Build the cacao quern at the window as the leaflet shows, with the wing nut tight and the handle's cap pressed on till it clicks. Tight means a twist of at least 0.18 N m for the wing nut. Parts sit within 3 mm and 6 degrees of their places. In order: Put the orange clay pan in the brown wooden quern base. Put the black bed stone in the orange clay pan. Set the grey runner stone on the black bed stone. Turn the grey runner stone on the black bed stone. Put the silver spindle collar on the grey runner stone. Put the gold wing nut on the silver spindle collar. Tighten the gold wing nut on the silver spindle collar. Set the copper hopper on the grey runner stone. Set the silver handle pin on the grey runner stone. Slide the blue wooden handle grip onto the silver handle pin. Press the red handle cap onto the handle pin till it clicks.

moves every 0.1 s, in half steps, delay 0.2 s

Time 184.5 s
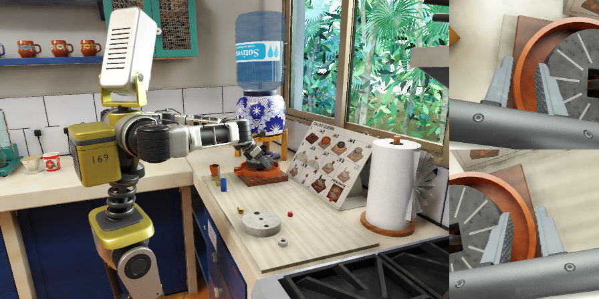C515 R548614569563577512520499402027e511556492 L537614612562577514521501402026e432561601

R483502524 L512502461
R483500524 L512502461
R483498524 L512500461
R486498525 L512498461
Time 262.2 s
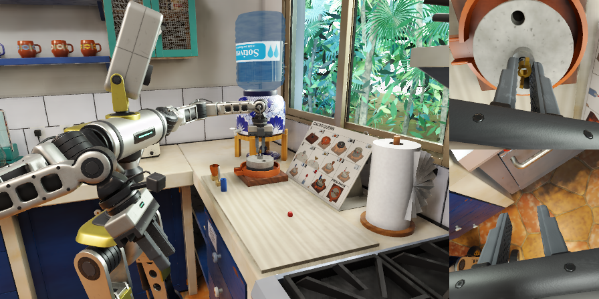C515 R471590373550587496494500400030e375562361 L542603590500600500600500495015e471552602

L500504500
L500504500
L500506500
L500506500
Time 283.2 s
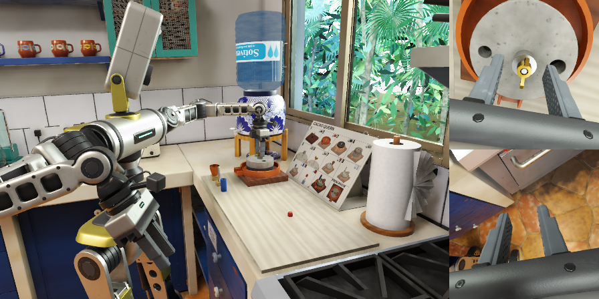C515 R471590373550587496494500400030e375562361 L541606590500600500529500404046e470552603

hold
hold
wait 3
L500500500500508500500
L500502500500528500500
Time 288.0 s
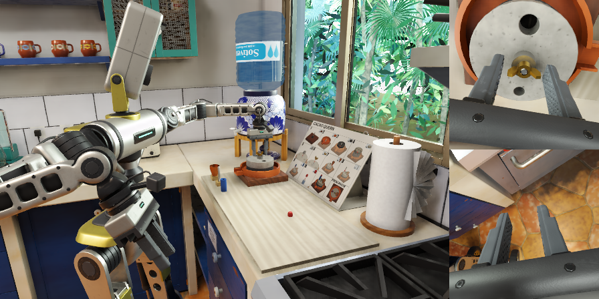C515 R471590373550587496494500400030e375562361 L541606590500600500404500471046e470552603

L500500500500412500500
L501500502502410499500
L501500502502410499500
L500500500500410500500
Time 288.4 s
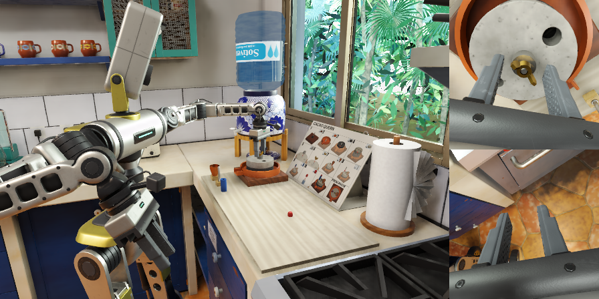C515 R471590373550587496494500400030e375562361 L541606590500600500444500417046e470552603

L500500500500416500500
L500500500500432500500
L500500500500454500500
L500500500500478500500
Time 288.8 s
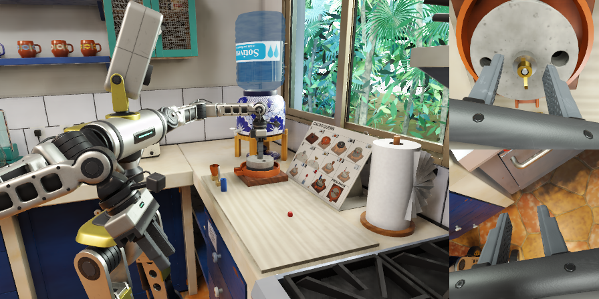C515 R471590373550587496494500400030e375562361 L541606590500600500508500400046e470552603

hold
hold
L500500500500500500460
L500500500500500500460
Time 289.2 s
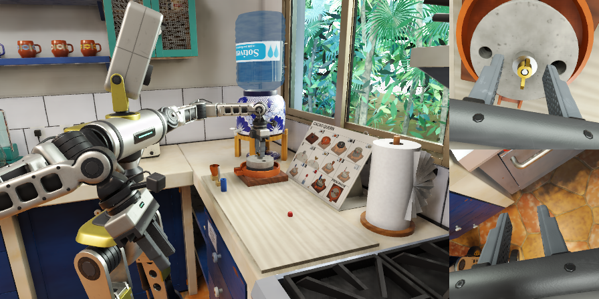C515 R471590373550587496494500400030e375562361 L541606590500600500529500404046e470552603

L500500500500500500460
L500500500500500500485
hold
hold
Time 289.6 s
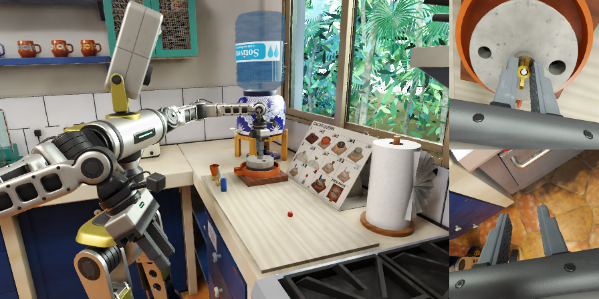C515 R471590373550587496494500400030e375562361 L541606590500600500530500404015e470552602

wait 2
L500500500500508500500
L500502500500528500500
L498504501500550500500
L498506501500572500500
L500506500500586500500
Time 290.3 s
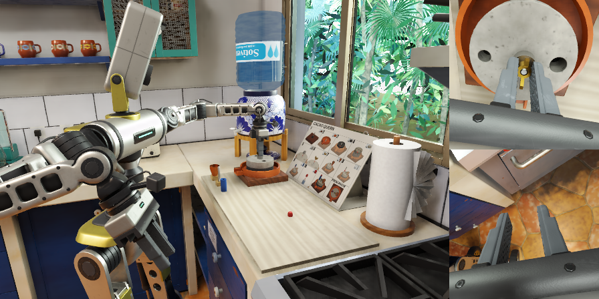C515 R471590373550587496494500400030e375562361 L541606590500600500515500401015e470552603

L500506500500590500500
L498504501500590500500
L498504501500590500500
L499504503500590500500
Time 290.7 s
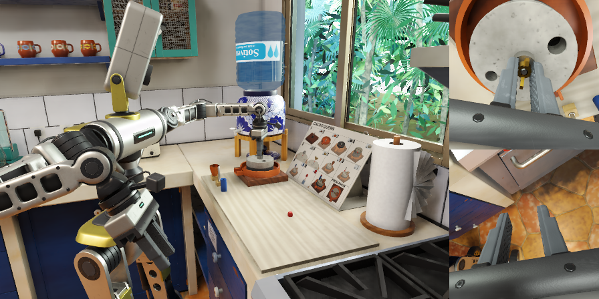C515 R471590373550587496494500400030e375562361 L541606590500600500453500412015e470552603

L501504502500590500500
L501504502500590500500
L501506502500590500500
L499504503500592500500
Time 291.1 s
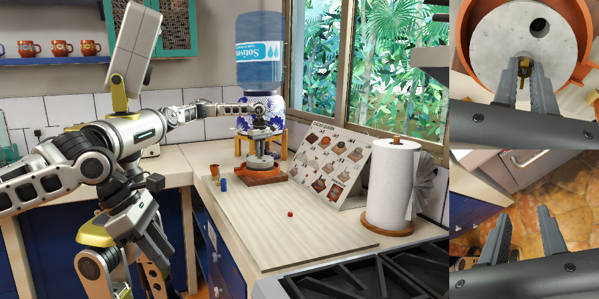C515 R471590373550587497494500400030e375562361 L541606590500600500408500462015e470552603

L501504502500592500500
L501506502500590500500
L501504502500590500500
L501504502500590500500
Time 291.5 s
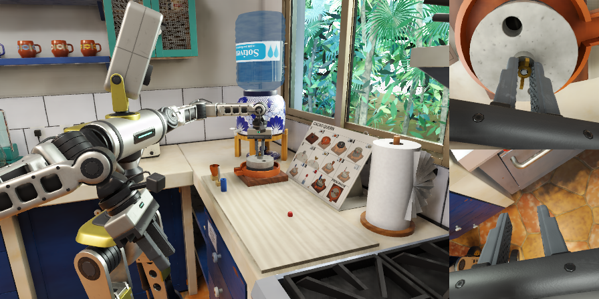C515 R471590373550587497494500400030e375562361 L541606590500600500405500530015e470552603

L501506502500590500500
L501504502500584500500
L501504502500568500500
L501504502500548500500
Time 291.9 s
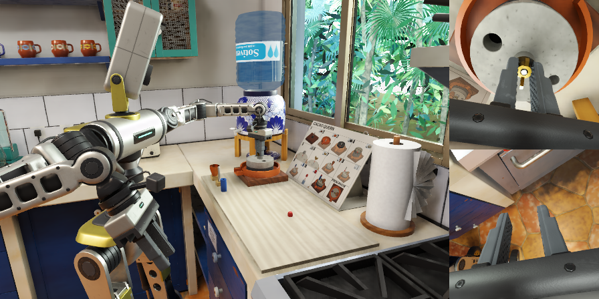C515 R471590373550587497494500400030e375562361 L541606590500600500444500583015e470552603

L501504502500524500500
hold
hold
L501504502500500500531
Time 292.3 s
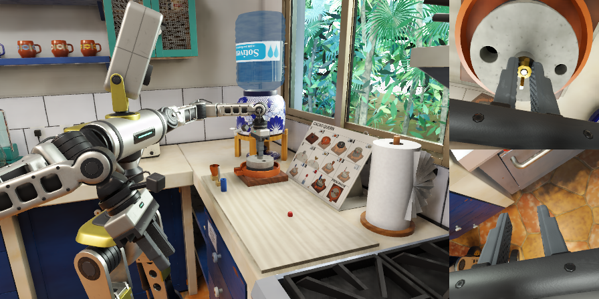C515 R471590373550587497494500400030e375562361 L541606590500600500471500596015e470552603

hold
hold
hold
L500500500500492500500
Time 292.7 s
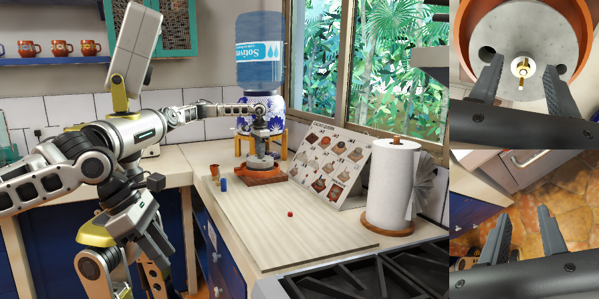C515 R471590373550587496494500400030e375562361 L541607590500600500471500596046e470552603

L500500500500472500500
L502500499500450500500
L502500499500428500500
L500500500500416500500
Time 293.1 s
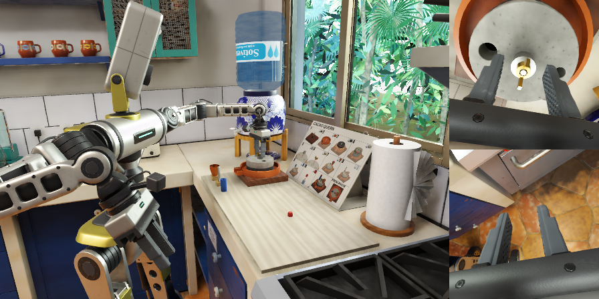C515 R471590373550587496494500400030e375562361 L541607590500600500457500590046e470552602

L498498501502412499500
L498498501502410499500
L500498500500410500500
L502498499499410498500
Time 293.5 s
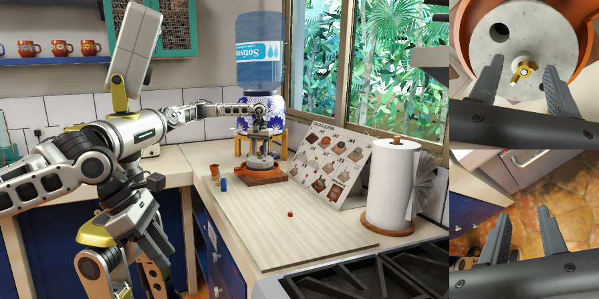C515 R471590373550587496494500400030e375562361 L541606590500600500412500547046e470552603

L502498499499410498500
L500500500500410500500
L500500500500410500500
L500500500500410500500
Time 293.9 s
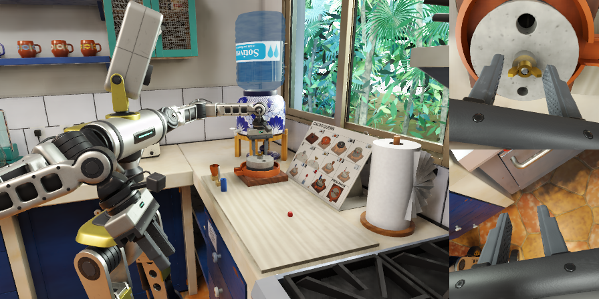C515 R471590373550587496494500400030e375562361 L541606590500600500402500480046e470552603

L500500500500410500500
L500502500500410500500
L500502500500410500500
L500500500500412500500
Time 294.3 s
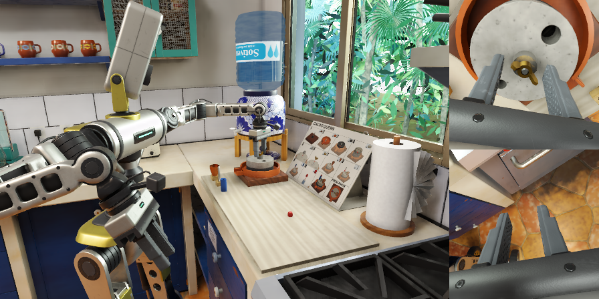C515 R471590373550587496494500400030e375562361 L541606590500600500438500422046e470552603

L499500498500412500500
L499500498500416500500
L500500500500432500500
L501500502500454500500
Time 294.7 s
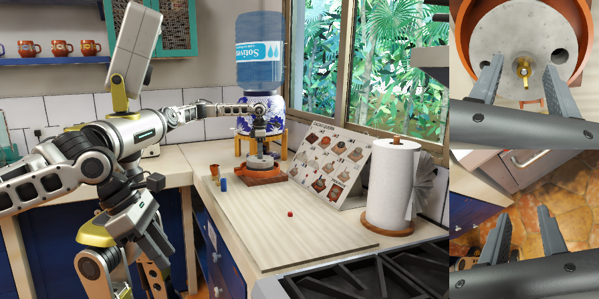C515 R471590373550587496494500400030e375562361 L541606590500600500500500400046e470552603

L500500500500478500500
hold
hold
L498500501500500500460
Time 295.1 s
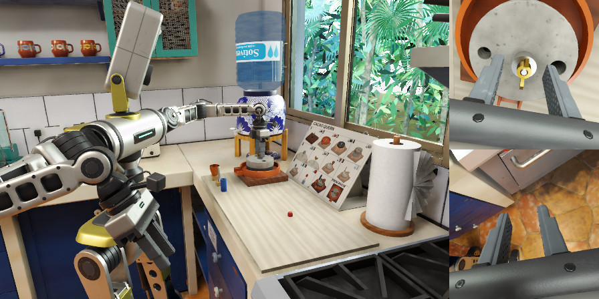C515 R471590373550587496494500400030e375562361 L541606590500600500529500404046e470552603

L501500502500500500460
L500500500500500500460
hold
hold
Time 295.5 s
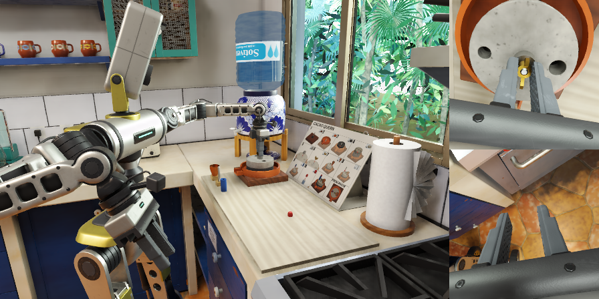C515 R471590373550587496494500400030e375562361 L541606590500600500529500404015e470552603

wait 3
L500500500500504500500
L500502500500512500500
L500504500500520500500
L500506500500528500500
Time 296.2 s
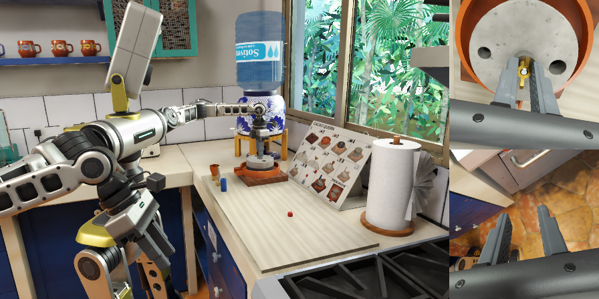C515 R471590373550587496494500400030e375562361 L541606590500600500527500404015e470552603

L500506500500532500500
L500506500500536500500
L500504500500536500500
L500504500500536500500
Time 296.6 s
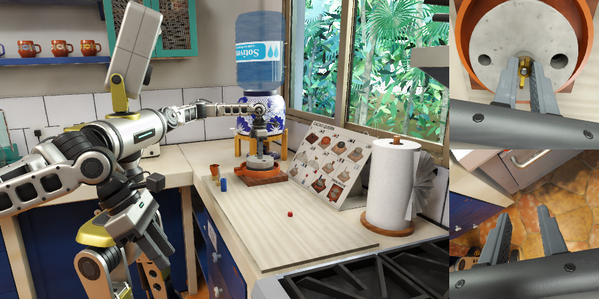C515 R471590373550587496494500400030e375562361 L541606590500600500506500400015e470552603

L500504500500536500500
L500504500500536500500
L500504500500536500500
L500504500500536500500
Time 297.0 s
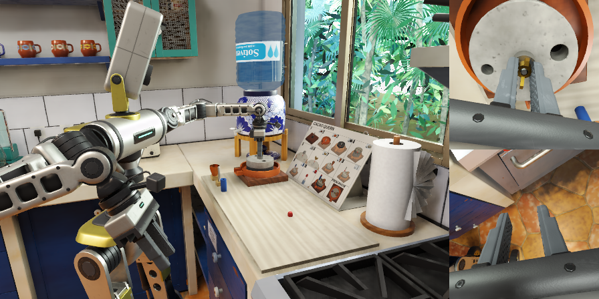C515 R471590373550587496494500400030e375562361 L541606590500600500478500402015e470552603

L500504500500536500500
L500506500500536500500
L500504500500536500500
L500504500500536500500
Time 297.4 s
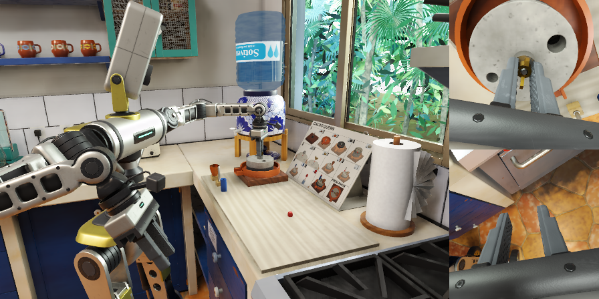C515 R471590373550587496494500400030e375562361 L541606590500600500453500412015e470552603

L500504500500536500500
L500504500500536500500
L500506500500536500500
L500504500500536500500
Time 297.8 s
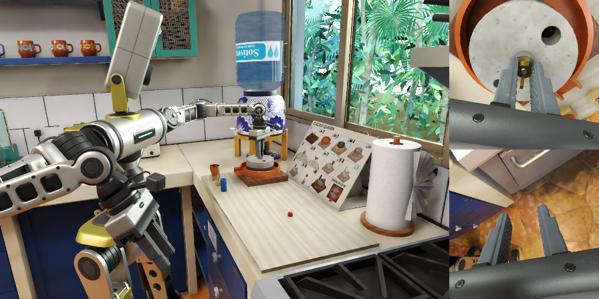C515 R471590373550587496494500400030e375562361 L541606590500600500431500428015e470552603

L500504500500536500500
L500504500500536500500
L500504500500534500500
L500506500500534500500
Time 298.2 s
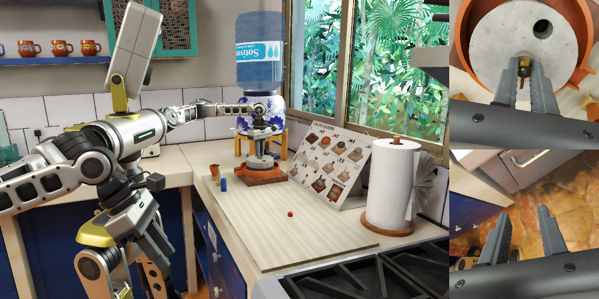C515 R471590373550587496494500400030e375562361 L541606590500600500414500449015e470552603

L500504500500536500500
L500504500500536500500
L500504500500534500500
L500500500500488500500
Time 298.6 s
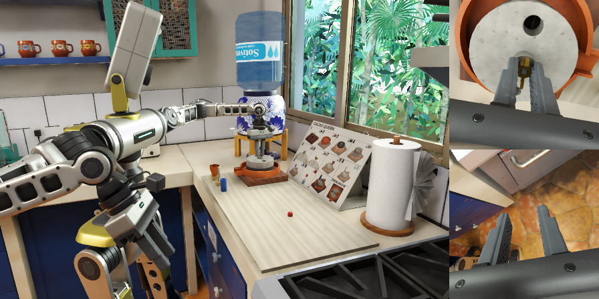C515 R471590373550587496494500400030e375562361 L541606590500600500404500473015e470552603

hold
hold
hold
hold
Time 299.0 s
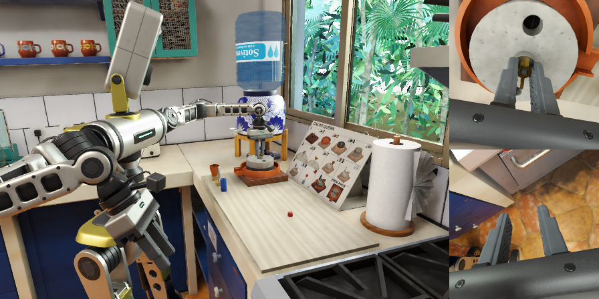C515 R471590373550587496494500400030e375562361 L541606590500600500404500471015e470552603

L500500500500504500500
L500500500500508500500
L500500500500510500500
L500500500500510500500
L500500500500508500500
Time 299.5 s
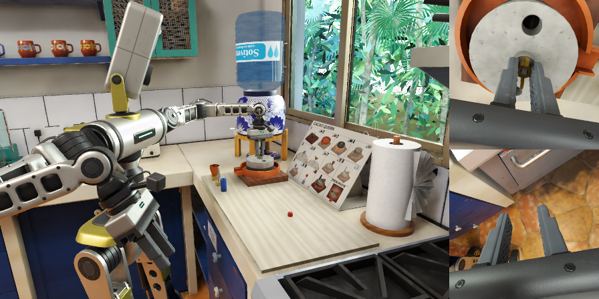C515 R471590373550587496494500400030e375562361 L541606590500600500403500475015e470552603

L501500502500508500500
L501500502500510500500
L500500500500510500500
L500500500500508500500
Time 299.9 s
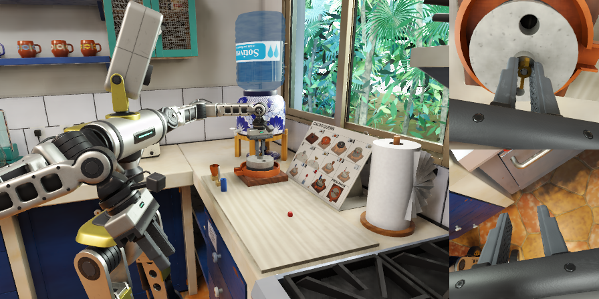C515 R471590373550587496494500400030e375562361 L541606590500600500402500481015e470552603

L500500500500508500500
L501500502500510500500
L501500502500510500500
L501500502500510500500
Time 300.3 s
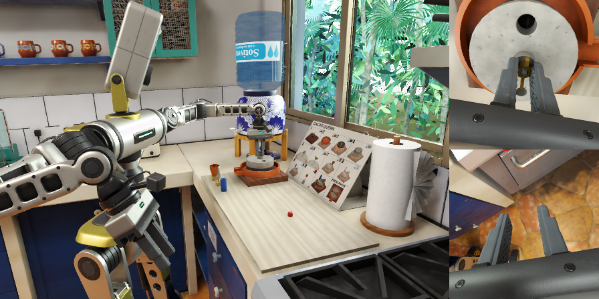C515 R471590373550587496494500400030e375562361 L541606590500600500401500487015e470552603

L501500502500510500500
L503500501500510500500
L503500501500510500500
L503500501500508500500
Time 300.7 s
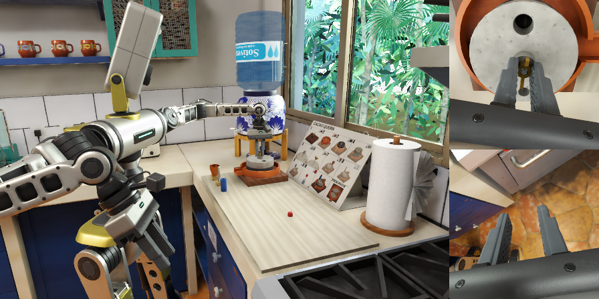C515 R471590373550587496494500400030e375562361 L541606590500600500400500495015e470552603

L501500502500508500500
L501500502500510500500
L501500502500510500500
L500500500500510500500
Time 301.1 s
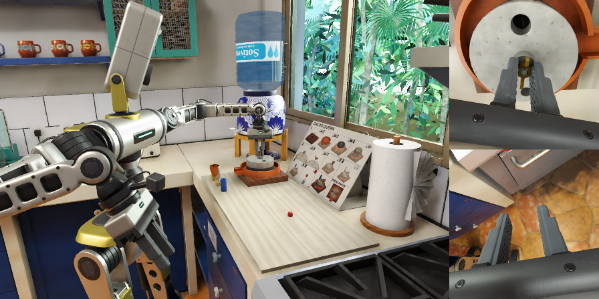C515 R471590373550587496494500400030e375562361 L541606590500600500400500501015e470552603

L500500500500510500500
L500500500500508500500
hold
L500500500500504500500
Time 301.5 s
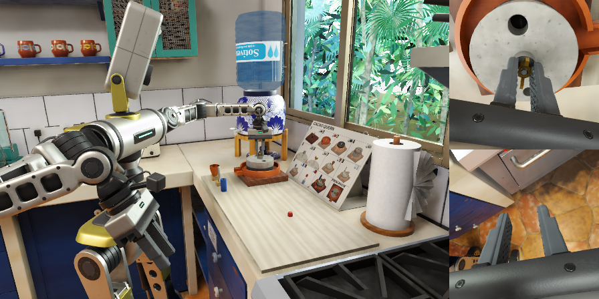C515 R471590373550587496494500400030e375562361 L541606590500600500400500508015e470552603

L500500500500504500500
L500500500500504500500
L500500500500504500500
L500500500500504500500
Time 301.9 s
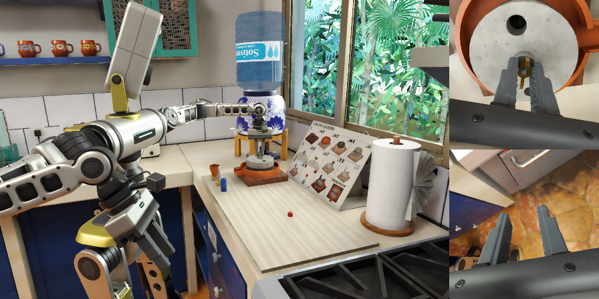C515 R471590373550587496494500400030e375562361 L541606590500600500401500511015e470552603

L500500500500504500500
L500500500500504500500
L500500500500504500500
L500500500500504500500
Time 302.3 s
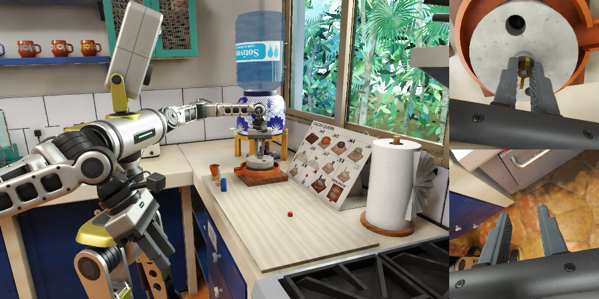C515 R471590373550587496494500400030e375562361 L541606590500600500401500513015e470552603

L500500500500504500500
L500500500500504500500
L500500500500504500500
L500500500500504500500
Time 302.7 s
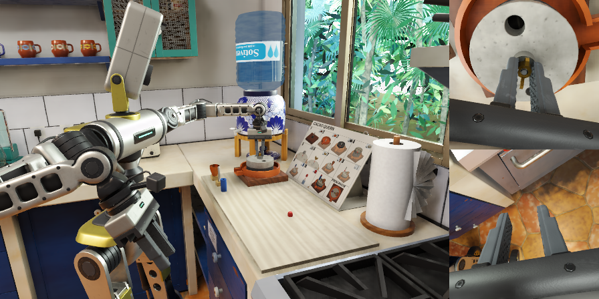C515 R471590373550587496494500400030e375562361 L541606590500600500401500515015e470552603

L500500500500504500500
L500500500500504500500
L499500498500504500500
L499500498500504500500
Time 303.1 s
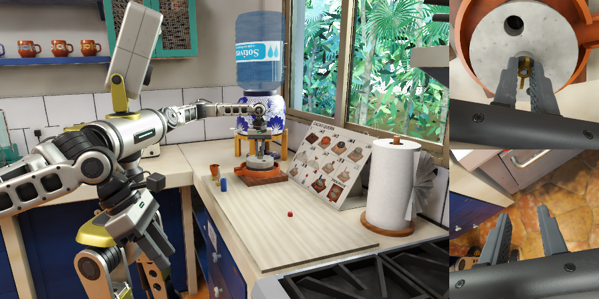C515 R471590373550587496494500400030e375562361 L541606590500600500402500517015e470552603

L499500498500506500500
hold
L499500498500504500500
L499500498500504500500
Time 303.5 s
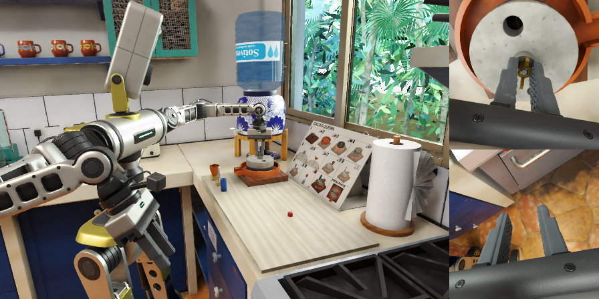C515 R471590373550587496494500400030e375562361 L541606590500600500402500520015e470552603

L499500498500504500500
L499500498500506500500
hold
L499500498500504500500
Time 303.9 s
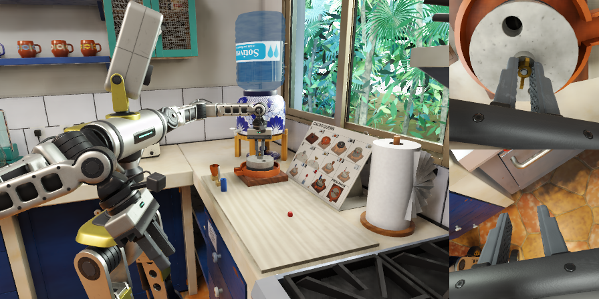C515 R471590373550587496494500400030e375562361 L541606590500600500402500522015e470552603

L500500500500504500500
L500500500500506500500
hold
L500500500500504500500
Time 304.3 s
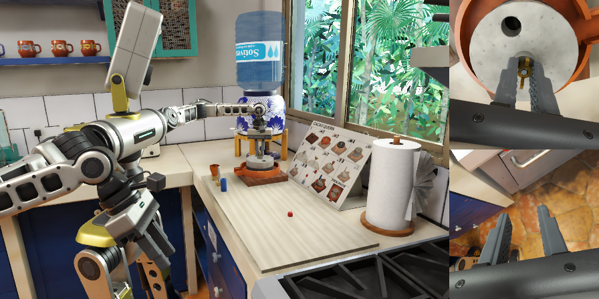C515 R471590373550587496494500400030e375562361 L541606590500600500403500524015e470552603

L500500500500504500500
L500500500500504500500
L500500500500504500500
L500500500500506500500
